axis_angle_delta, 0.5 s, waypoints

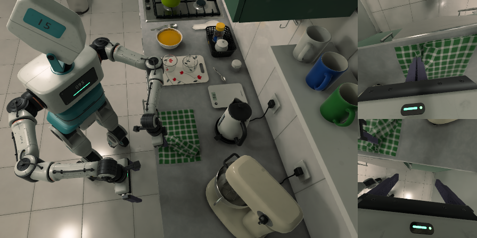R 626 -164 156, 22 22 -95, 71 -71 0, 128. L 577 94 66, 19 18 -96, -68 73 0, 3. Camera 898 -325 1237, -26 43 -86, 80 59 5

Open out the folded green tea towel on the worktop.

right position: 0.0 0.0 0.0
left position: -1.4 1.7 3.0; rotation: -0.22 -0.12 0.97 10.1; gripper: 0.5
